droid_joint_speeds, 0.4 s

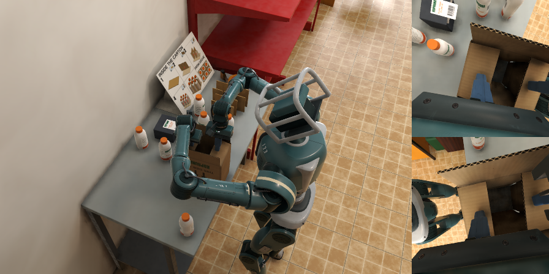R joints 86 27 -74 119 95 -89 -2, 339 -7 1115, -2 25 -97, 100 7 -1, 0. L joints 106 24 -100 96 -71 71 -18, 458 13 1115, 2 -26 -97, -100 -7 0, 0. Torso joints 481. Base. Camera -14 929 2432, 25 -58 -78, -92 -39 -1

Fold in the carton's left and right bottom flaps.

[0.04, -0.01, 0.04, 0.02, 0.06, -0.03, 0.04, 1.00, 0.03, -0.02, 0.03, -0.06, 0.04, 0.06, -0.04, 1.00, 0.000, 0.000, 0.000, 0.000]
